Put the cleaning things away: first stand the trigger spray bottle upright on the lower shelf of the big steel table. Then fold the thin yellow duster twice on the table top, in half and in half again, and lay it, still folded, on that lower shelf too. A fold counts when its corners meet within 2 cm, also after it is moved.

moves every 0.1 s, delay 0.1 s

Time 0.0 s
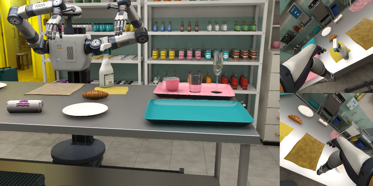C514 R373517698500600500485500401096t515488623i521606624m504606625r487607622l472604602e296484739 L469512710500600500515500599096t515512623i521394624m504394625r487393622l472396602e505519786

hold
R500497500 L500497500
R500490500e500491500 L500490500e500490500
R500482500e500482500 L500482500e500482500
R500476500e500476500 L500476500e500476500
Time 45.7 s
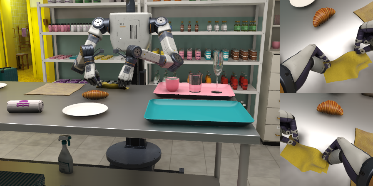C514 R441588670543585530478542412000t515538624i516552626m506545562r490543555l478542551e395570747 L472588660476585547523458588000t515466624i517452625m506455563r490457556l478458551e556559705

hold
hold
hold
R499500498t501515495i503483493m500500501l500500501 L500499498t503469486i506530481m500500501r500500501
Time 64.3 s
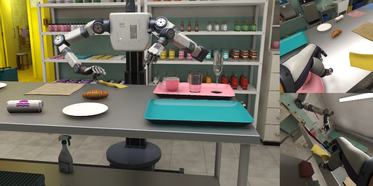C514 R436589719554561442557423472044t515506624i515587625m507544574r491540566l479539560e352533803 L511556669461591514533500594032t515486624i515421625m506456574r490460566l478461560e602547729

R528521487491502495500
R532512484494503498500
R529504486
R523500489
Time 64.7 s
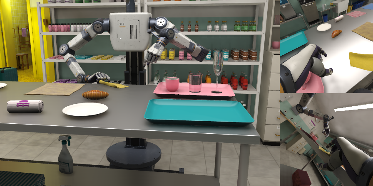C514 R446597716560548436550415483044t515506624i515587625m507544574r491540566l479539560e362551802 L511556669461591514533500594032t515486624i515421625m506456574r490460566l478461560e602547729

R514499494
hold
hold
R500500500
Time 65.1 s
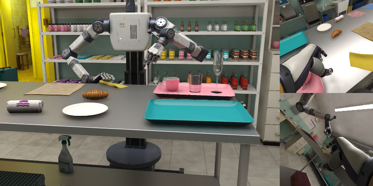C514 R453597713560548435550415483044t515506624i515587625m507544574r491540566l479539560e365556801 L511556669461591514533500594032t515486624i515421625m506456574r490460566l478461560e602547729

hold
R500499499t500506500i500494500
R499495499500501499500
R498491498500502498500i500494500
R498491499501502498500t500504500i500495500
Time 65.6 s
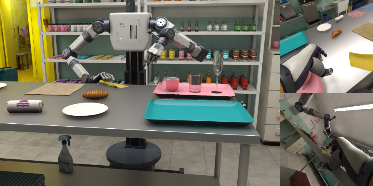C514 R453595713560547435549415483036t515511624i515582625m507544574r491540566l479539560e365555801 L511556669460591514533500594032t515486624i515421625m506456574r490460566l478461560e602547729

R498493499501502498500t500504500i500495500
R498494500501501498500t500504500i500495500
R498494500502501498500t500504500i500495500
R498495500502502498500t500504500i500495500
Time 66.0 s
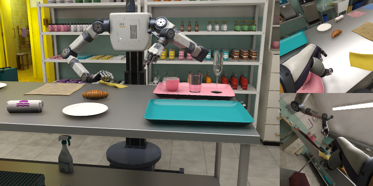C514 R452592712559547435546414480029t515516624i515576625m507544574r491540566l479539560e365555802 L511556669460591514533500594032t515486624i515421625m506456574r490460566l478461560e602547729

R498495500502502497500t500504500i500495500
R498495501t500504500i500496500
R498494500501501498500t500504500i500496500
R498494500502502498500t500504500i500496500
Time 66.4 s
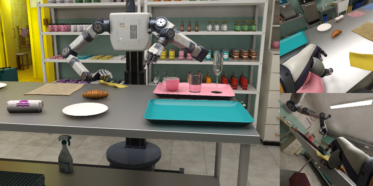C514 R451590712560547435543413477021t515520624i515570625m507544574r491540566l479539560e364554804 L511556669460591514533500594032t515486624i515421625m506456574r490460566l478461560e602547729

R498495500502502498500t500504500i500496500
R499495500502501498500t500504500i500495500
R498495499501501498500t500504500i500495500
R498496499501502498500t499504500i500495500
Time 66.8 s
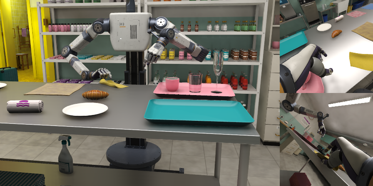C514 R450588712560547435540412474014t515525624i515565625m507544574r491540566l479539560e364553805 L511556669460591514533500594032t515486624i515421625m506456574r490460566l478461560e602547729

R498498499502502498500t499504500i500495500
R498501500502501498500t500504500i501495500
R498502500502501498500t500504500i500495500
R498503499502501498500t500504500i500495500
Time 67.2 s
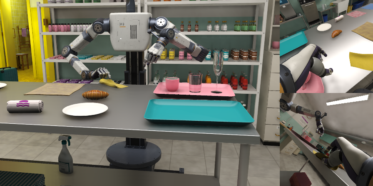C514 R449587712559547435537412471006t515529624i516559626m507544574r491540566l479539560e364552806 L511556669460591514533500594032t515486624i515421625m506456574r490460566l478461560e602547729

R498503499502502498500t500504500i501495500
R498503499501502498500t500504500i501494500
R499503499501502498500t500504500i501495499
R499503499502501498500t500504500i501495499
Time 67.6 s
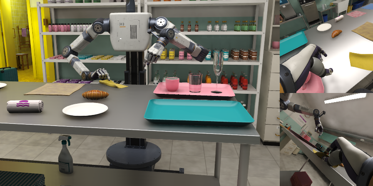C514 R449589712559547434534412468000t515534624i517553626m507544574r491540566l479539560e365553807 L511556669460591514533500594032t515486624i515421625m506456574r490460566l478461560e602547729

R499503499502501498500t500504500i501496499
Rt500505500
Rt500506500i500496499
Rt500503499i500497499
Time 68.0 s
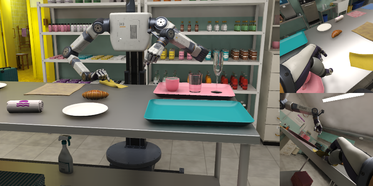C514 R448589711559547434532412465000t515536625i517552626m507544574r491540566l479539560e366554807 L511556669460591514533500594032t515486624i515421625m506456574r490460566l478461560e602547729

Rt501518494i502482493m500500498r500500499l500500498
Rt503526489i505474488m500500497r500500497
Rt501520493i502481492m500500497l501500497
Rt500521492i500481491m500500497r499500497
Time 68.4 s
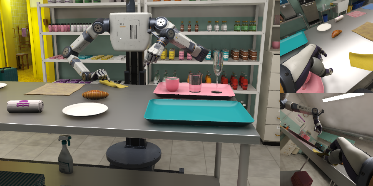C514 R448589711559547435532412465000t516537625i519550625m507544572r491540564l479539558e366554807 L511556669460591514533500594032t515486624i515421625m506456574r490460566l478461560e602547729

Rt502521492i503480491m500500497r499500497l501501498
Ri504481492m500500497l500500498
Ri503479491m500500497r500500497l500500498
Rt503521492m500500497l500500498
Rt503522492m500500497r500501497l500501498
Rt503523491i504478490m500500497l500501498
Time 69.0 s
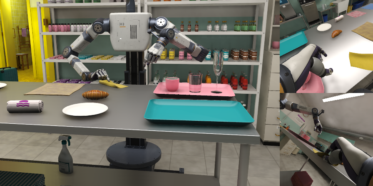C514 R448589711559547435532412465000t515537625i517550625m507544566r490540559l479540554e366554807 L511556669460591514533500594032t515486624i515421625m506456574r490460566l478461560e602547729

R501497499502500502500t503524490i504477489r500501498l500501498
R502493497505500504500t503525490m500501498r500501498l500501498
R503488496508500507500i505476488
R505485495511500509500t503526490i505475488r500501499
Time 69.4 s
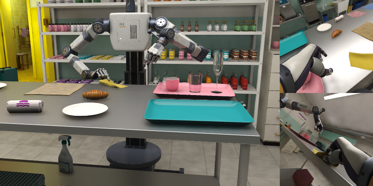C514 R449588711557552437535415462000t514538625i517551625m507544563r490542557l478541551e365553807 L511556669460591514533500594032t515486624i515421625m506456574r490460566l478461560e602547729

R506482493513500511500t503526489i505474487r500502499
R507482492514500512500t504527489
R507482491515500512500t504527488i506472486
R507485491515500513500t504528488
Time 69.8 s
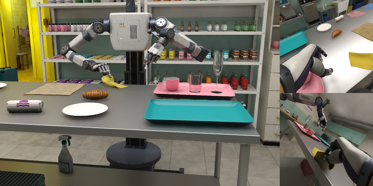C514 R451581708547571448548430448000t514538625i517551626m507545563r490543556l478542551e362550805 L511556669461591514533500594032t515486624i515421625m506456574r490460566l478461560e602547729

R507487491515500513500i506471485
R508488491515500513500t504529487e505516467
R508487491515500513500t504530486i506470484
R508488491515500513500t504531486i506469483
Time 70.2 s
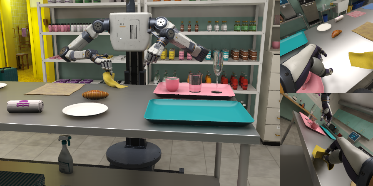C514 R454576705532588464559452435000t514538625i517551626m507545563r490543556l478542551e363554794 L511556669461591514533500594032t515486624i515421625m506456574r490460566l478461560e602547729

R508489490515500513500t505533484i507467481
R508489490515500513500t505535482i507465479
R509491489515500513500t506537480i508463477
R510494488516500513500
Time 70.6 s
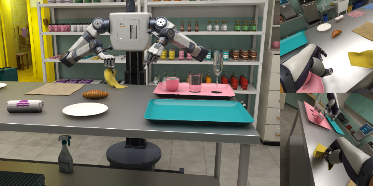C514 R457572702515597483566478428000t514538625i517551626m507545563r490543556l478542551e369561773 L511556669461591514533500594032t515486624i515421625m506456574r490460566l478461560e602547729

R511496487516500513500
R512498486515500513500
R512498485515500513500
R512499485515500513500
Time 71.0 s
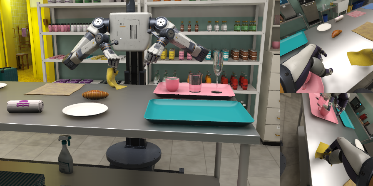C514 R461571697496600504568506427000t512540624i517551625m507545563r490543556l478542551e381561748 L511556669461591514533500594032t515486624i515421625m506456574r490460566l478461560e602547729

R512500485514500513500t508536481e528485454
R513502485514500512500e523479458
R513505485513500511500e518476463
R512509486511500509500e515477470
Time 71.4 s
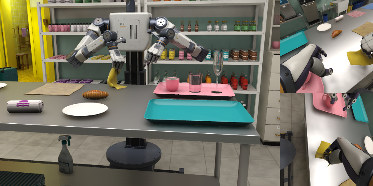C514 R466571692478595524564533431000t510541624i517551625m507545563r490543556l478542551e393555729 L511556669461591514533500594032t515486624i515421625m506456574r490460566l478461560e602547729

R511511488508500507500e512482478 L500500500
R508510490505501505500e510486484
R505506494503501503500e506492491
R502502498501500501500
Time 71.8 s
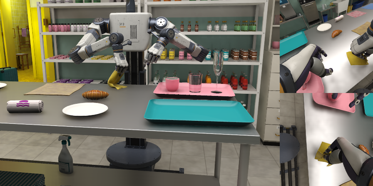C514 R470575688468589534560546434000t510541623i517551625m507545563r490543556l478542551e399547719 L511556669461591514533500594032t515486624i515421625m506456574r490460566l478461560e602547728

hold
hold
hold
hold
hold
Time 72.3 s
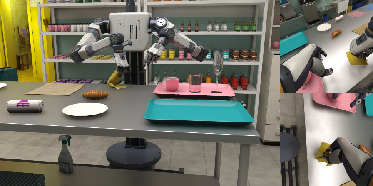C514 R470575688468588534560547435000t510541623i517551625m507545563r490543556l478542551e399547718 L511556669460591514533500594032t515486624i515421625m506456574r490460566l478461560e602547729

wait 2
R501504497501499501500
R501507495502498502500e501493495
R502510493502496502500e500488492
R502512491502496503500e503490492
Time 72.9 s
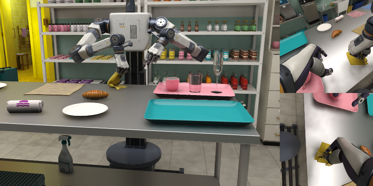C514 R470577687466587535560549437000t510541623i517551625m507545563r490543556l478542551e400546718 L511556669461591514533500594032t515486624i515421625m506456574r490460566l478461560e602547729

R502514490503495503500
R502514490503495503500
R502513491503495503500t510534482e509496494
R502511493502496502500e506493494
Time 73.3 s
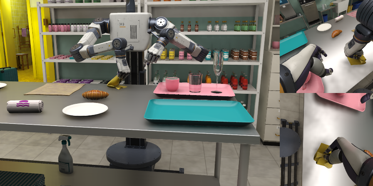C514 R471582683460584536562554443000t510541623i517551625m507545563r490543556l478542551e402543715 L511556669461591514533500594032t515486624i515421625m506456574r490460566l478461560e602547729

R502509495502497502500e504492494
R501507496e503493495
R500503497500499501500e501495497
R500501499
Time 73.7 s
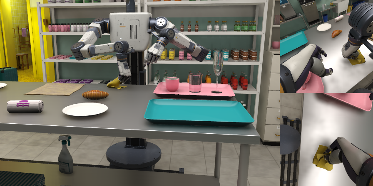C514 R472586681456582536563557447000t509541623i517551625m507545563r490543556l478542551e405540713 L511556669461591514533500594032t515486624i515421625m506456574r490460566l478461560e602547729

hold
hold
R502499499t509530485i506468481m500500501r500499501l500500501
R504497497t507511495i502488494m500499505r500498504
R505496496t506489501i498515501m499501507r500498507l500499504
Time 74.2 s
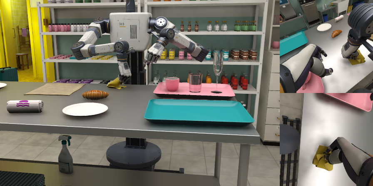C514 R472585680456582536563557447000t509541623i517551625m507545563r490543556l478542551e405540712 L511556669460591514533500594032t515486624i515421625m506456574r490460566l478461560e602546729

R505497496t506481501i498521500m499499509r500498508l501498505
R505497496t508478501i498523499m500499507
R505497496t502487500i499512499r500499503
R505497496t500496500i500503500r500500502l500500502
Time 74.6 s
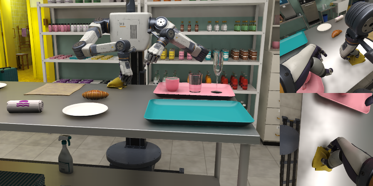C514 R474584679456582536563557447020t516522624i515572625m506543574r490540565l478540556e407539711 L511556669460591514533500594032t515486624i515421625m506456574r490460566l478461560e602546729

R504497497
R502498498l500500502
Rt500505500i500498500
R500500500t500509499i500494499m500500498r500500498l501500499
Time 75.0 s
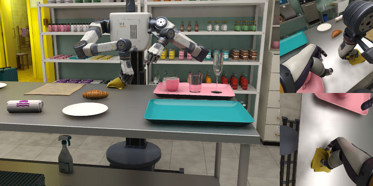C514 R476583678456582536563557447021t515521624i515572625m506543574r490540566l478540558e409538710 L511556669460591514533500594032t515486624i515421625m506456574r490460566l478461560e602546729

Rt501511498i501492498m500500497r500500497l501500497
Rt500497500i500501500m500500501r500500501l500500501
R501500499t499489501i499508501r500500502l500500502
R506496495t499485501i499513501l500500502
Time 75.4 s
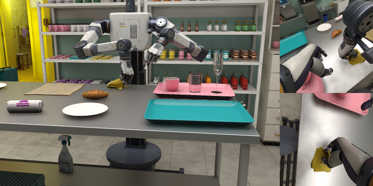C514 R476583678456582536563557447014t516527623i516569625m507543573r490540565l479540558e409538710 L511556669460591514533500594032t515486624i515421625m506456574r490460566l478461560e602546729

R513489490l500499501
R514477489
R511467492i500501500e509477488
R503466497497503497500e493474491
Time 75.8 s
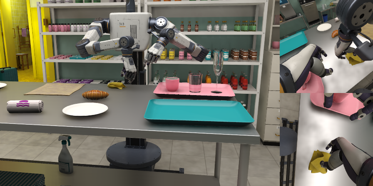C514 R480577674456582536563557447031t515515624i515580625m506543575r490540566l478539560e414535708 L511556669461591514533500594032t515486624i515421625m506456574r490460566l478461560e602546729

R494471501493506495500e480482498
R487486504491508493500
R484499505489509491500
R484506506488510491500
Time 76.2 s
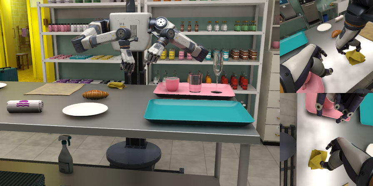C514 R478568674465589531562546437032t515514624i515579625m506543575r490540566l478539560e408528707 L511556669460591514533500594032t515486624i515421625m506456574r490460566l478461560e602547729

R484507506488510491500
R485508507489511491500e471520524
R484508507489511491500e472522527
R484507506489510491500
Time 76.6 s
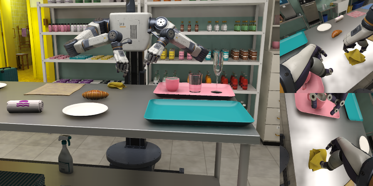C514 R472571676482596519556526422032t515514624i515579625m506543575r490540566l478539560e393535715 L511556669460591514533500594032t515486624i515421625m506456574r490460566l478461560e602547729

R485507506489509492500
R487507506490508493500
R489506506491507494500
R492505504493506495500
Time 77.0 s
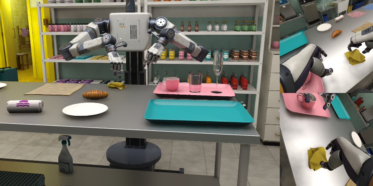C514 R467574678495600506548508412032t515514624i515579625m506543575r490540566l478539560e383542725 L511556669460591514533500594032t515486624i515421625m506456574r490460566l478461560e602547729

R494503503495504496500
R497502501
R498501500
hold
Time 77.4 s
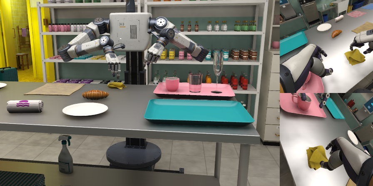C514 R465575679500600500544500410032t515514624i515579625m506543575r490540566l478539560e378545731 L511556669460591514533500594032t515486624i515421625m506456574r490460566l478461560e602547729

hold
R497499500500502499500 L496502502497502501500
R492499501500504497500 L492504505494505501500
R488498502501505496500 L487507509490508502500
R485498502501505495500 L485508510488509502500
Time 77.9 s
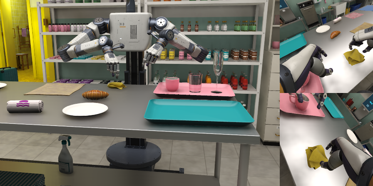C514 R463575679503600500541499409032t515514624i515579625m506543575r490540566l478539560e377545733 L509557670460591511538505592032t515486624i515421625m506456574r490460566l478461560e602547730

R483498502501506495500 L483509511486511502500
R482498503501507494500 L482509512485512503500
R483497503502507494500 L481510512485512503500
R482497503502508494500 L481511512485512503500
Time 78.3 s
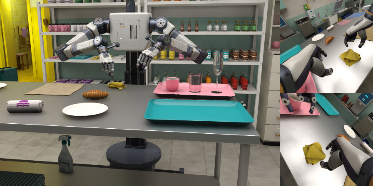C514 R456574680511599502532498405032t515514624i515579625m506543575r490540566l478539560e371545739 L502561674459591499551524582032t515486624i515421625m506456574r490460566l478461560e601551734

R482497502501508494500 L482511512485512503500
R482498502501507494500 L482511512485512503500
R482497503501507494500 L482510512485511503500
R482498503501507494500 L482510512486511503500
